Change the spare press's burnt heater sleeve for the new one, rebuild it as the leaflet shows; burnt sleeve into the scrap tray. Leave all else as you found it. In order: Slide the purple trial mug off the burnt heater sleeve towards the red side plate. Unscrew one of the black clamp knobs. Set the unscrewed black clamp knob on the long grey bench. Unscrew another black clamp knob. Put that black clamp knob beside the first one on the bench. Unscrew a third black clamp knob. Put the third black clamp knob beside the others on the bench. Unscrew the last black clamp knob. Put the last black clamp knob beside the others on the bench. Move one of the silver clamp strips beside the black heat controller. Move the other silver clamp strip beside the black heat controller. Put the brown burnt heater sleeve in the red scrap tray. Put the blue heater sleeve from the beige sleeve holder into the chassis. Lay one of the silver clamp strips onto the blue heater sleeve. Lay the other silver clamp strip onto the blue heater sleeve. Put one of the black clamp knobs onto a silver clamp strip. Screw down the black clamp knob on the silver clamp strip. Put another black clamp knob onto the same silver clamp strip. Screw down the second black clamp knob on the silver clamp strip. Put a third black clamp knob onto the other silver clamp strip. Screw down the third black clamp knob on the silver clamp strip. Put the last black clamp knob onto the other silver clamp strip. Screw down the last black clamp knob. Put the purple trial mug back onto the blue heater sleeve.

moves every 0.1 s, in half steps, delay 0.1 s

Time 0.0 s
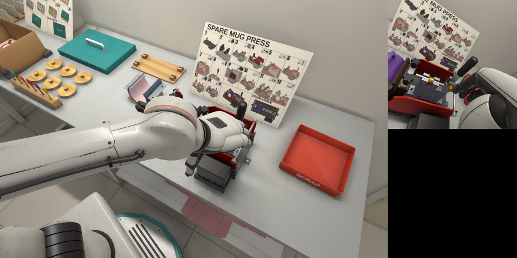C554 R511633327500600500574500567136t521485675i530648677m506649678r482650673l460647646e397560257

hold
R500494500
R500480498e500482500
R500464498e500464500
R500452500e500456500
R500454500e500460500
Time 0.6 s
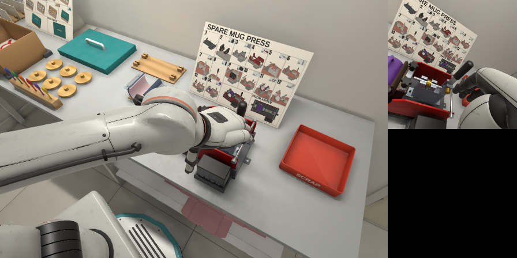C554 R511627327500600500574500567136t521485675i530648677m506649678r482650673l460647646e396556257

R500456500e500460500
R500468498e500458500
hold
hold
hold
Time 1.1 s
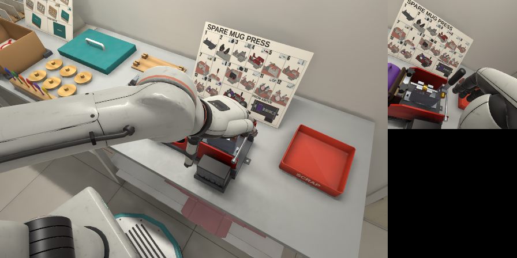C554 R511619327500600500574500567136t521485675i530648677m506649678r482650673l460647646e397547257

hold
R500498500
B500499502
B498493511
B495482527
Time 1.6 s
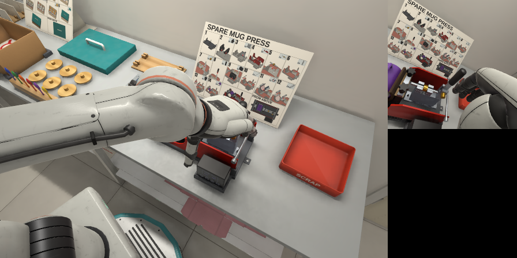C554 R511619327500600500574500567136t521485675i530648677m506649678r482650673l460647646e397547257

B492471543
B491463556
B490459562
B490458563
B491463557
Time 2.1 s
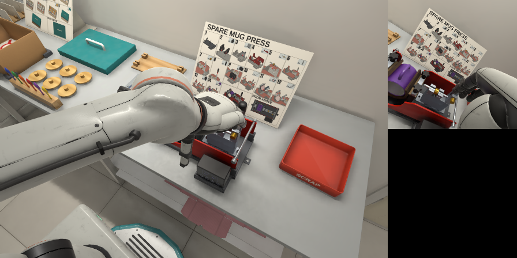C554 R505619330500600500560500580136t521485675i530648677m506649678r482650673l460647646e405547241

B493471545
B495481530
hold
hold
hold
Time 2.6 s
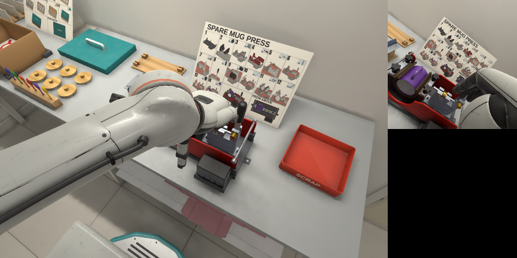C554 R502619331500600500550500587136t521485675i530648677m506649678r482650673l460647646e414547229

hold
hold
hold
Ri501500500r500497501
Ri502500500m501500500r500465500l501486506
Ri503500500m502500500r501423476l505444506
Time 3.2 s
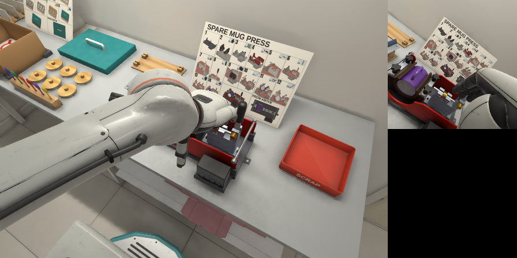C554 R502619331500600500550500587136t521485675i530648677m506649678r482648673l460647646e414547230

Rm503500500r503417439l510413476
Rr504446424l508427440
Ri501500500l505464437
Rl501496462
Rr500501495l500501488
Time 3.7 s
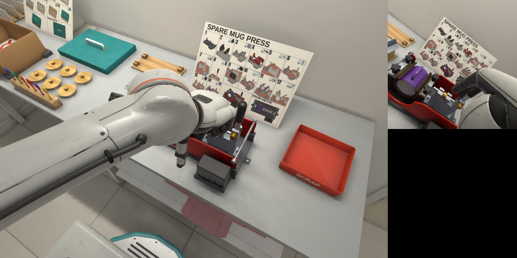C554 R502619331500600500550500586136t521484675i533648677m509649678r486557597l469554593e414547230

R500500504500496500500t500503501i500494501m500497500r500500498l501501495
R496504516500484500500t500509501i500488501m500491500r500500499
R490508532500470500500t500511501i500486500m500488500
R488510544500460500500t500511500i500489500m500488500
R488510546500454502500t500511500i500489500m500488500
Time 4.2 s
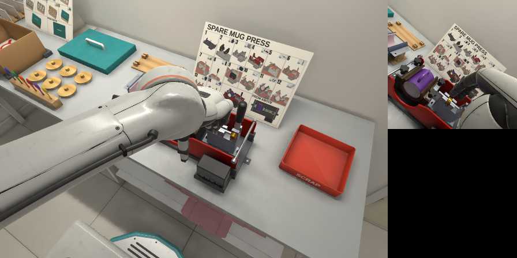C554 R500620336501600499536500593121t522494677i533634678m509639678r486557594l470555585e417546232

R486512548502452502500t500513500i500487500m500488500
R486512550502454502500t500514500i500488500m500488500
R486510550502454502500t500513500i500488500m500488500
R486510548502454502500t500512500i500488500m500488500
R486512548502454502500t500511500i500488500m500488500
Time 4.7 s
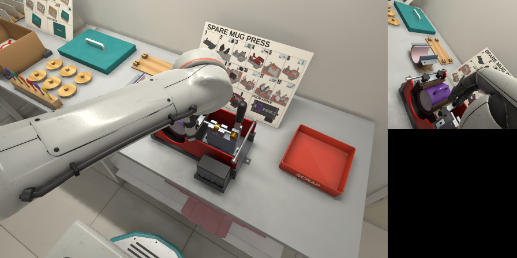C554 R497624349501600499492501600084t522513677i533616678m509620678r486557594l470555585e429544244

R486512548502454502500t500510500i500488500m500488500
R486510550502452502500t500509500i500488500m500488500
R486510548502454502500t500509500i500489500m500488500
R486510546502456502500t500509500i500495500m500488500
R486512548502454502500t500510500i500496500m500495500
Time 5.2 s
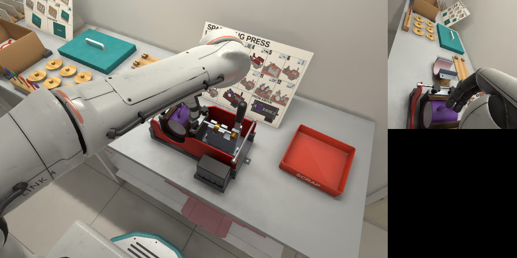C554 R493627363501600500450501587050t522528677i533597678m509601678r486557594l470555585e443546259

R486512548500454502500t500499500i500499500m500499500
R486512548500454502500t501510498i499492499m500494498r500501498l500501498
R488510542500460502500t500501500i500499500m500498500r500501500l500501500
R490508532500468502500t500504500
R494504518500482502500t500505499i500499499m500498499r500499500l501500500
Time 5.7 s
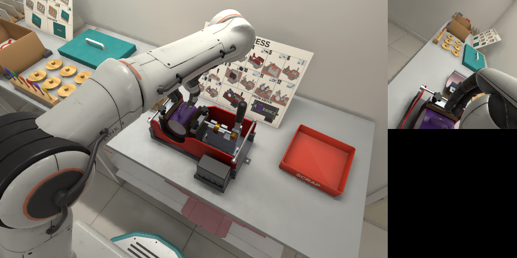C554 R489630376500600500419500559035t522537676i533592678m509594677r486558593l470556584e455554277

Rt501520495i499491498m500490497r500500496l500500497
R500498498502500500500t500503500i500499500m500498500r500499500l500499500
R500498496t499494502i501505501m500504502r500500501
Rt499488503
R500502498
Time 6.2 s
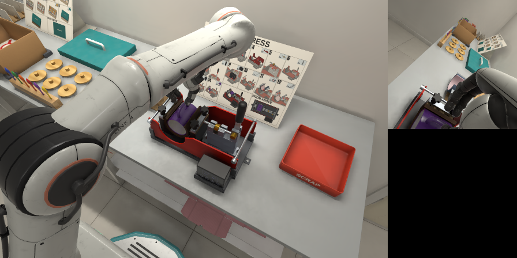C554 R489631377500600500416500555031t521541676i533593678m509593678r486557593l469555584e457557281

R500514498
R500528496
R500540494
R502544494
R502538496
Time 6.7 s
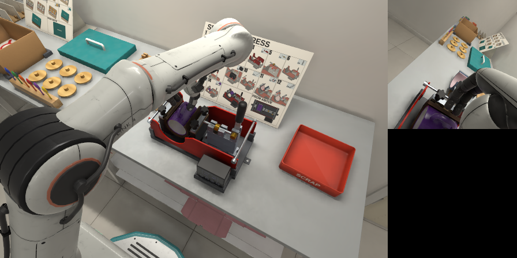C554 R489638377500600500416500555036t521538676i534595678m509595678r486557593l469555584e458557281

R500526498
R498512498
hold
hold
Rt500504500i500497500m500496500
Rt500505500i500496500m500495500
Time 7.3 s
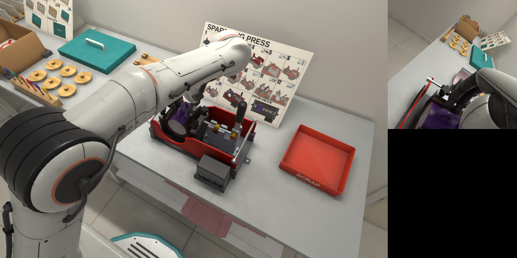C554 R489643376500600500416500555036t521538676i534595678m509595678r486557593l469555584e458557282

Rt500505500i500495500m500494500
Rt500504500i500495500m500494500
Rt500503500i500495500m500494500
Rt500503500i500495500m500494500
Rt500503500i500495500m500494500
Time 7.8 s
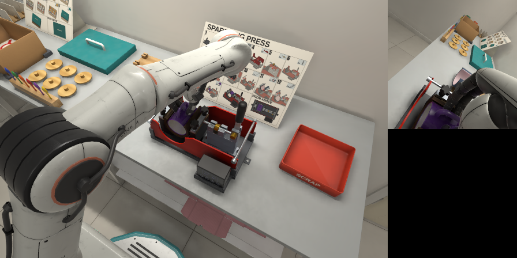C554 R489643376500600500416500555022t522544676i534589678m509587678r486557593l469555584e458557282

Rt500504500i500495500m500494500
Rt500504500i500495500m500494499
Rt500504500i500495500m500494499
Rt500504500i500495500m500495500
Rt499504500i500495500m500496500
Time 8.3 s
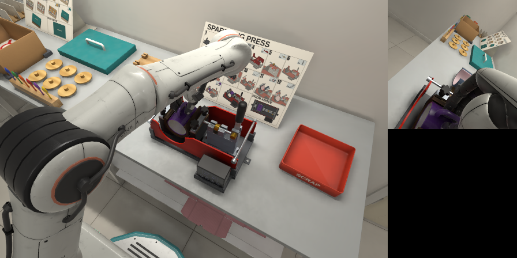C554 R489643376500600500416500555009t522549676i534581678m509577678r486557593l469555584e458557282

Rt499504500i500495500
Rt500504500i500495500
Rt500504500
Rt500504500i500499500
Rt500505500
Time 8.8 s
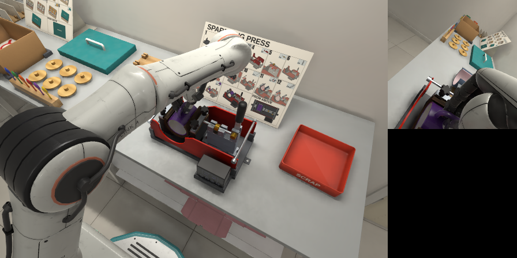C554 R489643376500600500416500555000t521555677i534574679m509574678r486557593l469555584e458557282

Rt500504499i499496499m500498499
Rt501510496i498491497m500494497r500501497l501501497
Rt502516493i497488495m499491495r500500496l501501496
Rm499492496r500500496
Rt502517494i497491497r500500496l501501496
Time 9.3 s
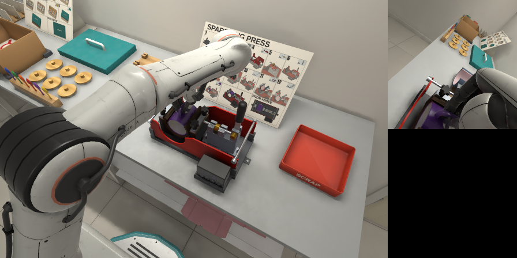C554 R489643376500600500416500555000t521558676i534572678m509572677r486557591l470556582e458557282

R498494496m500493497r500500496
Rr500501496l501501497
R500494498r499501496l500501497
Rt502511496i498493497m499496498r499501496l500501497
R500496498t502511497r499501496l500501497
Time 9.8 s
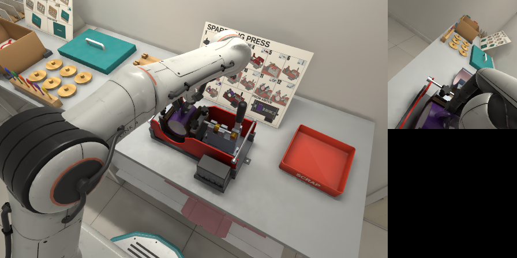C554 R489643376500600500416500555000t521558676i533572678m509571677r486558585l470557577e458557282

R494496490r500501497l500501497
R484492476i499494498r500501497
R474492458
R468494442m500495498r500502499l500501499
R464494434i498493497
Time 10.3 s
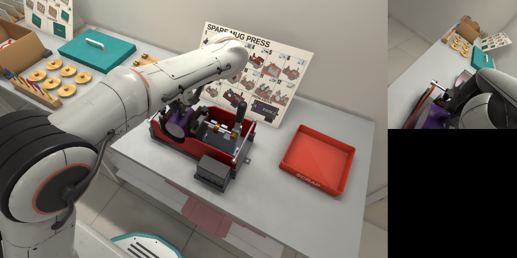C554 R486642372500600500416500555000t521558676i534572678m508572677r486559580l469559573e455554278

R462494434t502513495i498492497m500494497r499502499
R462496434t502515495m499493496
R464496434t502517494i497491497m499492496
R464496434
R466496436498502500500
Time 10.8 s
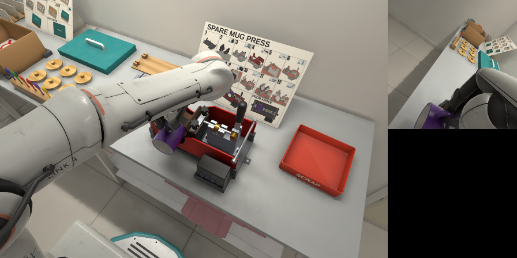C554 R476642354500600501416500555000t521558676i534572678m509572677r485561579l469560572e445547263

R474500452498514502500
R482502470498528502500i498490496
R492504484498538502500
R496506492498544500500
R498506496500546500500
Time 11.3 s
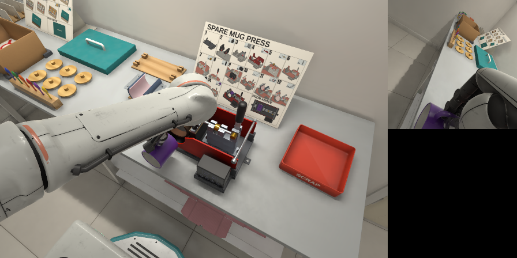C554 R470643344500600500428500569000t521558676i534571678m509571677r485561579l469560572e435544250

R498506498500548500500
R500506498500548498500
R500506500502548498500
R500506502502548498500
R500506502502548498500
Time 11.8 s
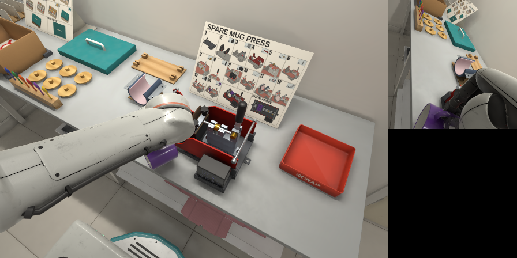C554 R470646343499600499465501594000t521558676i534571678m509571677r485561579l469560572e426544240

R500506504502548498500
R500506504500548498500
R504508504500546496500
R504506506502542496500
R504504508502538498500
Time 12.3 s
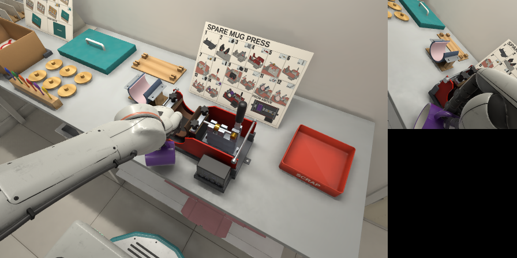C554 R470649344499600499510501599000t521558676i534571678m509571677r485561579l469560572e421546231

R504504508500534498500
R504504508500532496500
R504504508500532496500
R504504508500532498500
R504504508500528498500
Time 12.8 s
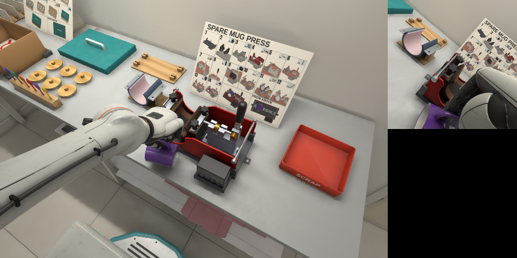C554 R471651347499600500543501590000t521558676i534571678m509571677r485561579l469560572e422546228

R504502504500516498500
hold
R502496500500500498500
R500496500
hold
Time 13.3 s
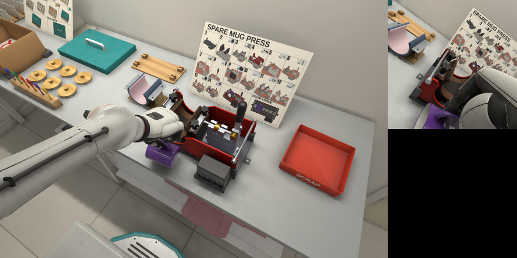C554 R471652348500600500555500584000t521558676i534571678m509571677r485561579l469560572e424546229

R500500500500502498500
R502506502500508496500
R504512508502514496500
R506514512502516496500
R506510514502512496500
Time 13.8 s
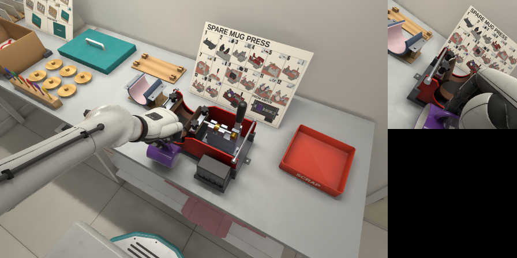C554 R472654349502600501559498581000t521558676i534571678m509571677r485561579l469560572e425545230

R508504516
R508500516
R510500514
R508500510t502512496i498494497m500495497
R504498506t501503499i499498499m500499499
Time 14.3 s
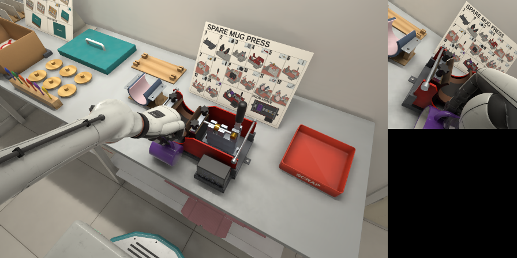C554 R474656353503600501563497577000t521558676i534571678m509571677r485561579l469560572e427545236

Rt500499500i500501500m500501500
R500494500502502500500t500498500i500501500m500501500
Rt500498500i500502500m500502500
R500494498t500498500i500502500m500503500
R500494498t500494500i500509500m500508500r500499502l500499502
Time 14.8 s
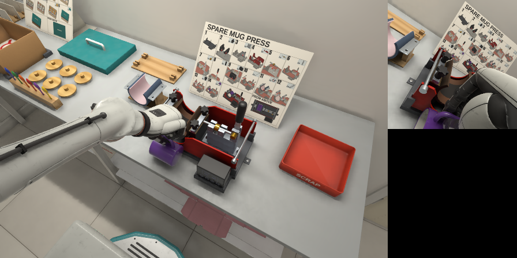C554 R474655354503600502564497577000t521555676i534573678m509573678r485561579l469560572e428544237

Rt500487500i500515501m499515500r500499505l501497504
Rt501480500i500518501m499522499r500498505l501497508
Rt501486500i500512500m500514500r500498509l501499504
Rt500496500m501505500r500500506l502497505
Rr500500505l501498504
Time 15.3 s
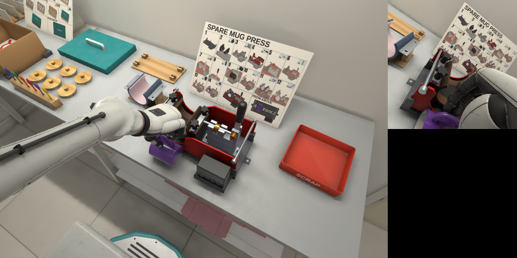C554 R474655354503600502564497577035t521537676i534592679m508595677r486558586l469557579e427545236

Rt500503500m500498500r500500503
R502500500r500500503l500500502
Rt500501500r500499502l501501502
Rr500499502
R500500498
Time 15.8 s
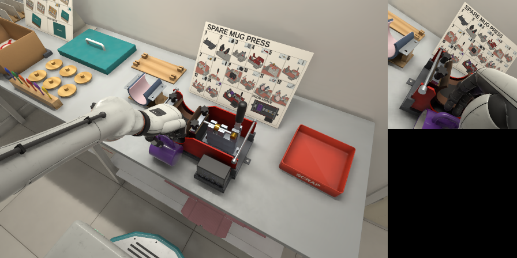C554 R474655354503600502564497577032t521540676i534593678m509593678r486558593l470555584e428545237

Rl500500501
hold
R500484498
R500460498
R492432500500492500500
R480416500498482502500
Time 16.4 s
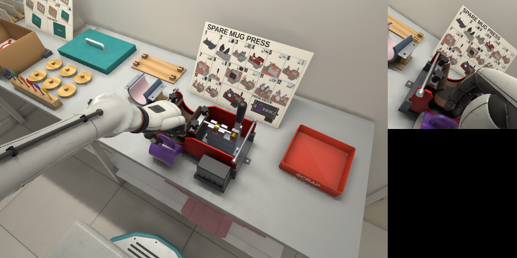C554 R474649354503600502564496577032t521540676i534593678m509593678r486557594l470555585e427545234

R474420500496478504500
R472434500496476506500
R480460498496482506500
R492482498
hold
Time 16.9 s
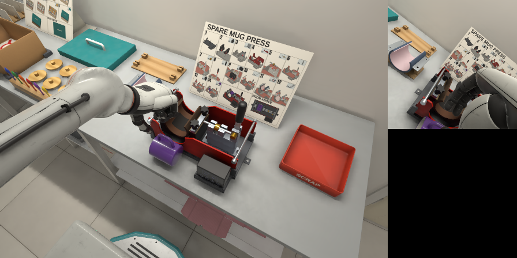C554 R468633354501600500549500587032t521540676i534593678m509593678r486557594l470555585e424546227

hold
hold
R500500500t500498501i499504501m500498499
Rt500485503i498518504m499487491
Rt500466503i495537503m498470464
Rt501458500i491545498m499471442
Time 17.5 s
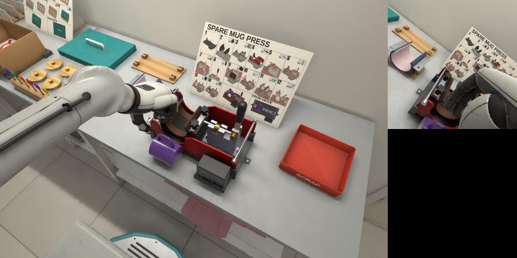C554 R468633354500600499549500587037t521536678i533599680m509590675r486557594l470555585e424546227

Rt501460496i491537494m501484443
Rt500475496i492520495m502498465
Rm501501486
hold
hold
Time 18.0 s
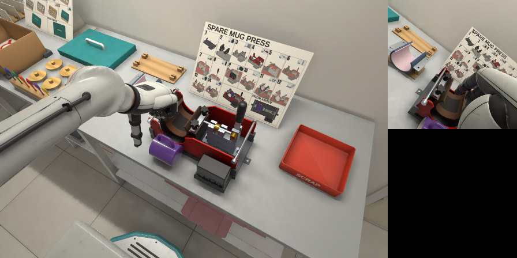C554 R468633354500600500549500587098t521486676i522648676m509562607r486557594l470555585e424546227

Rt500499500m500500499
hold
Rt500505502i500494502
R500502512t500512502i500487502
R500506532t500513501i500483501
R502510558t500511500i500488500
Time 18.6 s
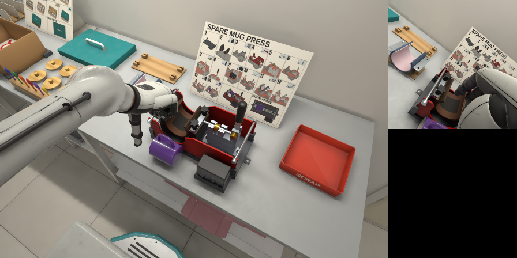C554 R468633355500600500549500587091t521490677i521642678m509562605r486557594l470555585e425546228

R502514580t500510499i500491499
R500514576502500500500t500511500i500489500
R500510558t500512500i500487500
R500504532t500513500i500487500
R500500510t500511500i500495500
